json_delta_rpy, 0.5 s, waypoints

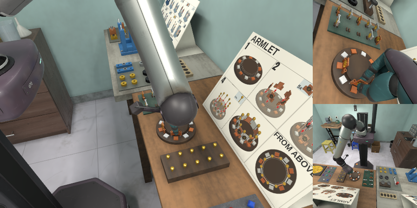R 496 -59 42, 1 6 -100, 40 91 5, 0, tips 15 38 124, 16 53 126, 7 45 62, -10 42 56, -22 41 51. Base. Camera 357 -486 525, 15 75 -64, 97 -24 -7

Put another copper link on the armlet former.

{"arm": {"position": {"x": 0.8, "y": 1.6, "z": -9.2}, "thumb": {"thumb_x": 1.9, "thumb_y": 11.8, "thumb_z": -4.0}, "index": {"index_x": 2.0, "index_y": -11.9, "index_z": -4.3}, "middle": {"middle_x": 0.0, "middle_y": -0.9, "middle_z": 0.5}, "ring": {"ring_x": -0.2, "ring_y": 0.2, "ring_z": -0.1}, "little": {"little_x": 0.6, "little_y": -0.4, "little_z": 0.2}}}
